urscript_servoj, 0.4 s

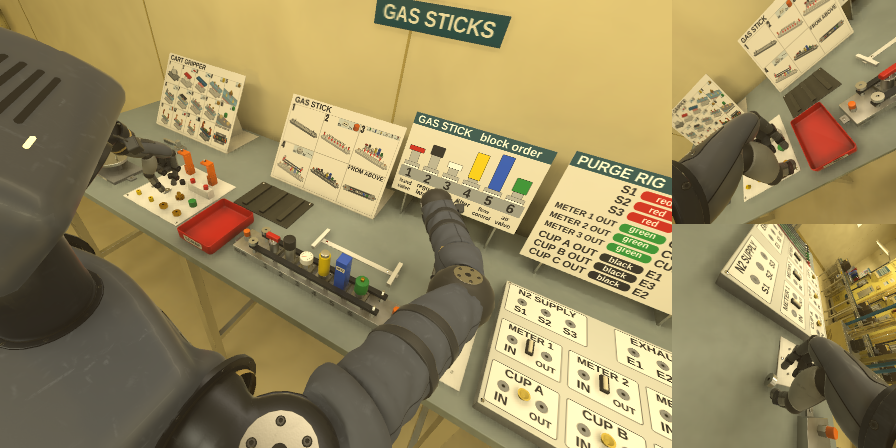R joints 83 19 -95 44 70 -112 127, 619 -294 885, -18 6 -98, -31 -95 0, 20, tips 15 22 124, 15 72 125, 7 44 74, -10 40 66, -21 39 59. L joints 78 102 -68 133 78 -65 36, 402 390 1034, 0 0 -100, -100 -1 0, 8, tips 15 -30 124, 15 -64 125, 6 -43 74, -10 -40 66, -22 -39 59. Torso joints 677. Base. Camera 32 -277 1520, 67 34 -66, 52 -85 8
servoj([1.4449, 0.3275, -1.6655, 0.7604, 1.2138, -1.9530, 2.2160]) # right
rq_move(201) # right
set_thumb([0.015, 0.022, 0.124]) # right
set_index([0.015, 0.072, 0.125]) # right
set_middle([0.007, 0.044, 0.074]) # right
set_ring([-0.010, 0.040, 0.066]) # right
set_little([-0.021, 0.039, 0.059]) # right
servoj([1.3690, 1.7751, -1.1940, 2.3181, 1.3627, -1.1301, 0.6291]) # left
rq_move(233) # left
set_thumb([0.015, -0.030, 0.124]) # left
set_index([0.015, -0.064, 0.125]) # left
set_middle([0.006, -0.043, 0.074]) # left
set_ring([-0.010, -0.040, 0.066]) # left
set_little([-0.022, -0.039, 0.059]) # left
set_torso([0.677])
set_base([0.000, 0.000, 0.0000])

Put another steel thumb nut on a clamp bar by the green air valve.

servoj([1.4335, 0.3228, -1.6652, 0.7514, 1.2091, -1.9421, 2.2166]) # right
set_middle([0.007, 0.043, 0.073]) # right
servoj([1.3695, 1.7773, -1.1935, 2.3196, 1.3634, -1.1296, 0.6289]) # left
set_index([0.015, -0.063, 0.125]) # left
set_middle([0.006, -0.043, 0.075]) # left
set_little([-0.021, -0.039, 0.059]) # left
